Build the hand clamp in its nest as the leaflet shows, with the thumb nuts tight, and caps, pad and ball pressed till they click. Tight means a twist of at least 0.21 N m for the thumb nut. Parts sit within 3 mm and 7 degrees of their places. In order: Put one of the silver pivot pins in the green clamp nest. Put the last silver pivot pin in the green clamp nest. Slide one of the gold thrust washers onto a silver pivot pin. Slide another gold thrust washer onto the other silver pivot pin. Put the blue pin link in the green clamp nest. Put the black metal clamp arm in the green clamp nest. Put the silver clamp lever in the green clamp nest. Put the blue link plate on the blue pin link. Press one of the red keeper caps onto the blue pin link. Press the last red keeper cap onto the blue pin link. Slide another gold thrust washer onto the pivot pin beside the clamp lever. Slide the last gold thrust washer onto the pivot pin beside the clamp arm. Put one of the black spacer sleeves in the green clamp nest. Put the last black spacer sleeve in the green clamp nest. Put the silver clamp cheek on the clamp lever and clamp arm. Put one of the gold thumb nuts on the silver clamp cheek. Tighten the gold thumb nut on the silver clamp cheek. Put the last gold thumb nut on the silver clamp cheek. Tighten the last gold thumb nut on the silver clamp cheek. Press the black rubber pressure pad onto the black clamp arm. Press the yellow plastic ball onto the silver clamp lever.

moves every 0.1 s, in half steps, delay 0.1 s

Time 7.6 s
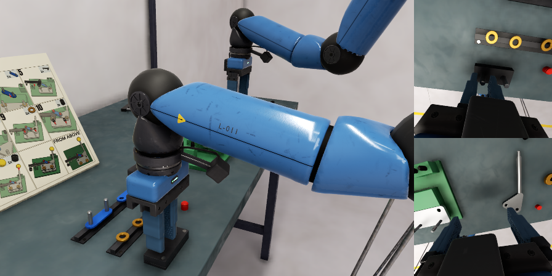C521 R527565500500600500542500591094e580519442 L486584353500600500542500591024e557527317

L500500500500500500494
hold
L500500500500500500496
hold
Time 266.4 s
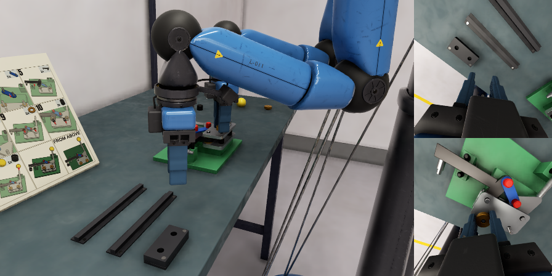C521 R513572451500600500471500596027e586527479 L490566374500600500483500599032e567526388

R499502503500582500500
R499502503500582500500
R501502502500584500500
R501502502500584500500
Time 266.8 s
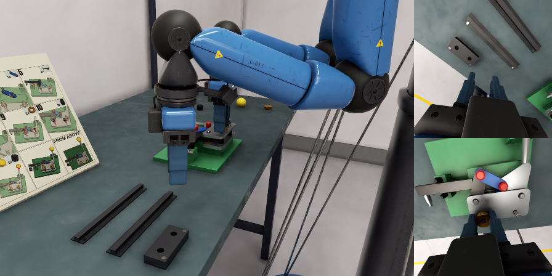C521 R513572451500600500541500591027e586527479 L490566374500600500483500599032e567526388

R501502502500582500500
R501502502500582500500
R501502502500584500500
R501502502500584500500
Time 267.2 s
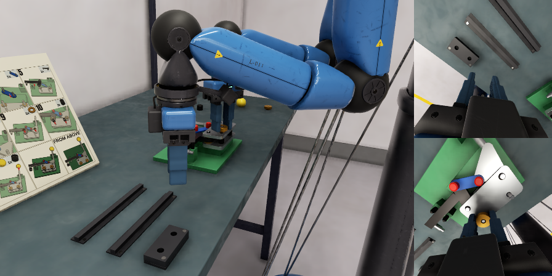C521 R513572452500600500587500549027e586527479 L490566374500600500483500599032e567526388

R501502502500584500500
R501502502500584500500
R501502502500582500500
R501500502500580500500
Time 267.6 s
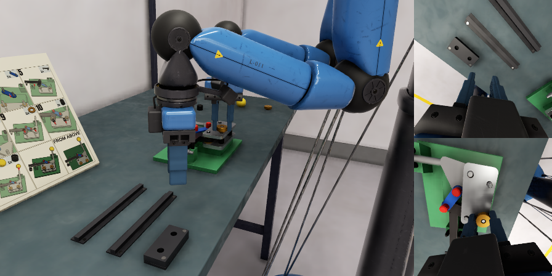C521 R513572452500600500599500488027e587527480 L490566374500600500483500599032e567526388

R501502502500570500500
R501502502500554500500
R501502502500530500500
hold
